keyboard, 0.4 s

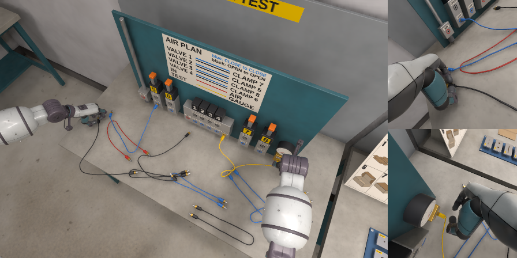R 347 1045 349, -30 83 46, 77 50 -40, 9, tips 24 37 133, 26 79 136, 9 55 93. L -551 1142 666, 5 100 4, -74 6 -67, 4, tips 25 -40 132, 27 -75 134, 8 -55 82. Base. Camera 1949, -3 88 47, 100 3 0

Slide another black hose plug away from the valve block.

L> r19 w1 z5 thumb 0 3 1 index -1 -4 1 middle 0 1 10
